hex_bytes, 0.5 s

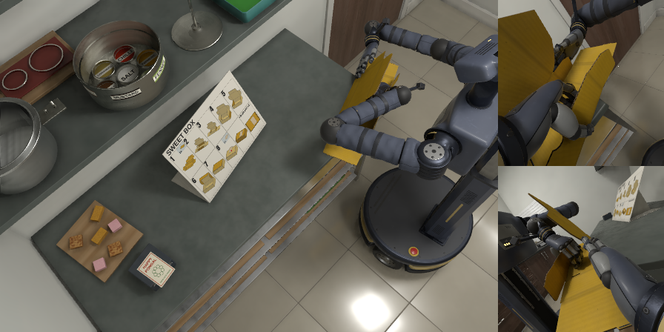R 431 1532 1206, 44 34 -83, -80 -27 -54, 29, tips 53 105 75, 27 144 96, 5 154 102, -17 145 97, -39 123 85. L 416 1555 1071, -2 100 5, 37 6 -93, 51, tips 17 -11 124, 20 -76 124, 4 -78 124, -13 -74 122, -28 -77 109. Base. Camera 2392, -8 89 45, 100 9 0

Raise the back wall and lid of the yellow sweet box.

76D7CD8788D5575725B188207F57F48037F880C7F27FE7F38008008007F881C7D6800800800800800800A5480E7DA7FF7F88318017FC8187FB800800800800800800800800800
